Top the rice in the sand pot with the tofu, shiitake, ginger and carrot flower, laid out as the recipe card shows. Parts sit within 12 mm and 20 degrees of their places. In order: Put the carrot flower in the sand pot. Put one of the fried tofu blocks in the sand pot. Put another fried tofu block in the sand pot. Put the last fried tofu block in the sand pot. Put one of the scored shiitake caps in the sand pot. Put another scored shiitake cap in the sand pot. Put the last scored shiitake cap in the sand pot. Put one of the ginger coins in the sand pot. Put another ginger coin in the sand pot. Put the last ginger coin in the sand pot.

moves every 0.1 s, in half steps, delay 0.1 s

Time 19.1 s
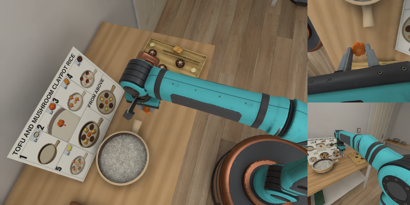C566 R479692324500600501403499525031

R435492377498484501500
R435492377498486501500
R437492385498486501500
R441492394498486501500
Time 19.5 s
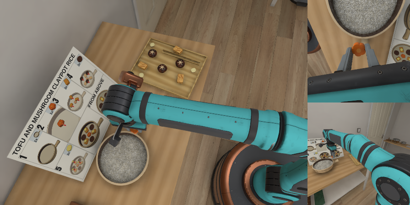C566 R468691305499600501401499516031

R450496408498488501500
R456498423498490501500
R464500439498492501500
R475496453
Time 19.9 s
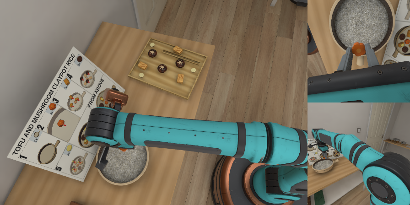C566 R459690290499600500400499510031

R486496471
R494498485
hold
hold
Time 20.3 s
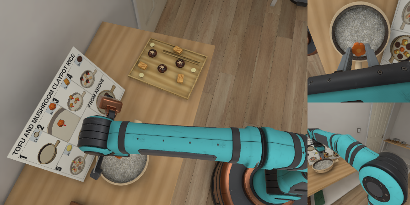C566 R457690285499600500400499508031

hold
hold
hold
R503498503
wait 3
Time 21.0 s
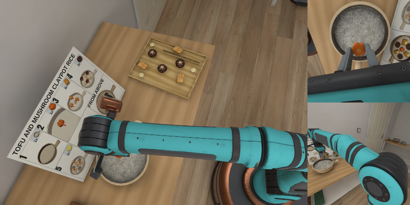C566 R457690285499600500400499508031

hold
R502506501501498502500
R503514503
R503528503500496500500
R503538503
R501550502502496499500
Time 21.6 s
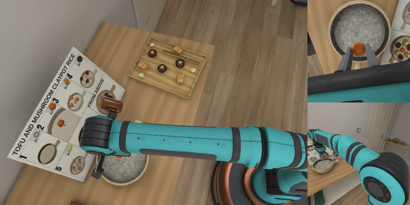C566 R457692286499600500400499507031

R499556502502496499500
R500558500500494500500
R498554501
R499546498501496502500
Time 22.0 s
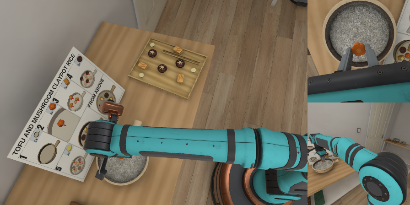C566 R456701286499600500400499505031

R499534498
R501520498
hold
hold
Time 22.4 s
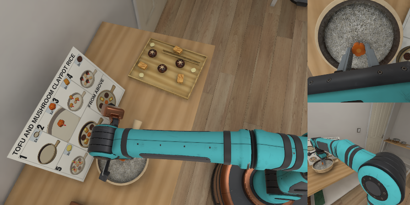C566 R456708286499600501400499503031

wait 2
R502498499
R500500500
hold
R500502500
hold
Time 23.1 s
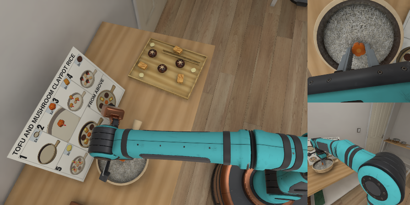C566 R456709286499600501400499503031

R502502501
R502502501
R501502502
R500504500
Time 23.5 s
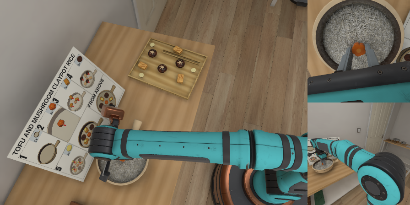C566 R456709286499600501400499503031

R500504500
R500504500
R500502500
R500502500
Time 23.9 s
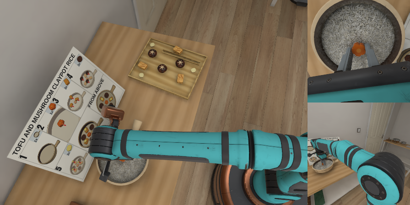C566 R455710286499600501400499503031

R502502499
R502502501
R504502501
R504502499
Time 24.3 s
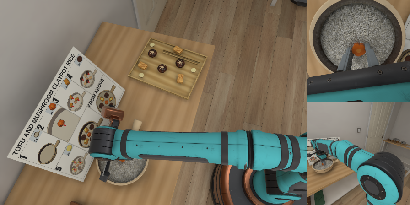C566 R455711286499600501400499503031

R502498499
hold
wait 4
R502498499500500500513
hold
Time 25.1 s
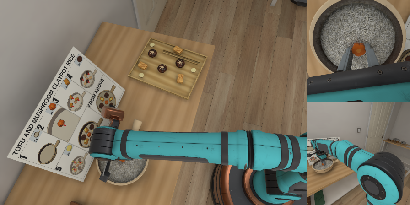C566 R455711286499600501400499503031

hold
R504496501
R504492501
R503480503
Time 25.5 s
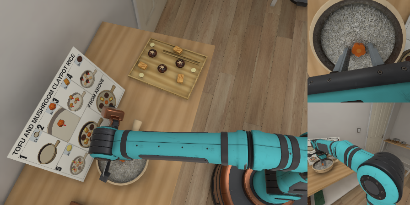C566 R455711286499600501400499503044

R502464501
R502446501
R504436501
R504438501
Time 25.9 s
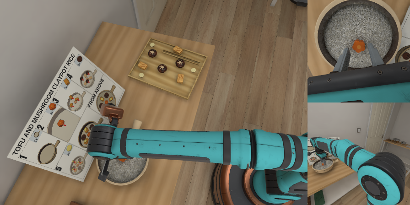C566 R456706286499600501400499503044

R502454501
R502472499
hold
R502494499
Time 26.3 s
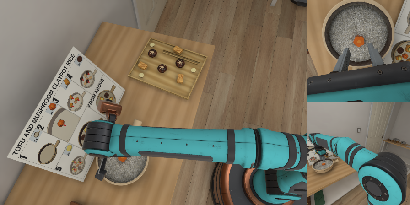C566 R456699286499600501400499503044

hold
hold
R509498518500502500500
R517500539500504500500
R528502563500510500500
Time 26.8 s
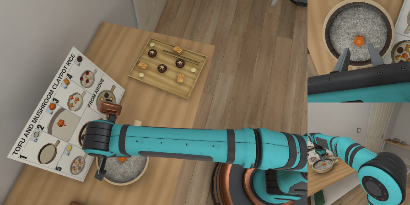C566 R456699286499600501400499503044

R535504582500512500508
R541506596500516500500
R547506609500516500500
R552504619500518500500
